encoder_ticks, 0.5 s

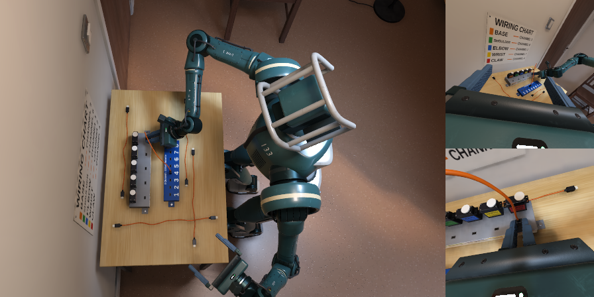R joints 77 36 -112 117 13 -75 -75, 492 -119 53, 77 0 -64, 0 -100 0, 12. L joints -11 26 63 131 -67 88 -30, 308 349 305, 71 -70 -12, -69 -72 10, 110. Torso joints 333. Base. Camera 423 465 1505, -14 -35 -93, -99 5 13
2920,2456,773,3376,2199,1194,1192,12,1920,2339,2767,3537,1287,3050,1706,110,333,0,0,2048

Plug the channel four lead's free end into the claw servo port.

2909,2452,768,3361,2196,1206,1194,0,1921,2341,2765,3537,1286,3048,1708,110,333,0,0,2048
